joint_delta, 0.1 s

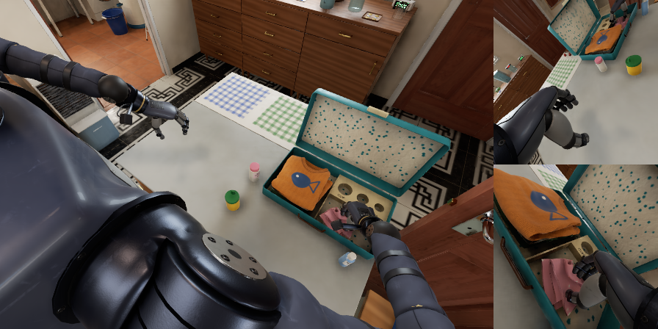R joints 25 59 -58 79 75 -21 -15, 506 -375 31, 3 1 -100, 91 41 3, 34, tips 15 24 124, 21 74 125, 4 71 125, -12 72 122, -27 74 109. L joints 80 83 -114 132 42 -32 34, 377 258 202, 0 0 -100, -80 59 0, 61, tips 15 -9 125, 21 -85 125, 4 -86 126, -12 -85 122, -27 -88 109. Torso joints 831. Base. Camera 87 -258 765, 47 33 -82, 57 -82 -1

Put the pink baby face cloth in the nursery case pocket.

R522500474473623493358501t496498500i501496501m500500500r500500500l500500500 L500498501500500498502501t500500500i500500500m500500500r500500500l500501500 B500500500
